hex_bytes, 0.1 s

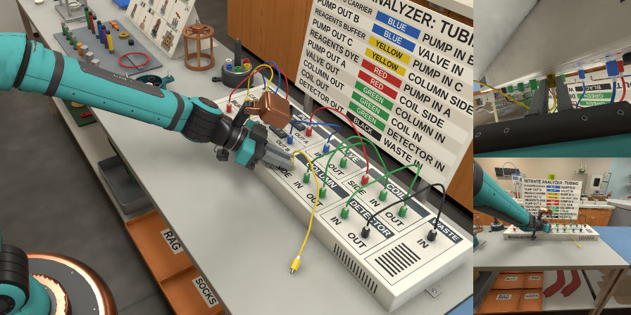R 119 690 793, 89 45 -11, 12 0 99, 14. Camera 769, 0 65 76, 100 0 0

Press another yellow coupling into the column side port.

7EA8017F6800800800FFF
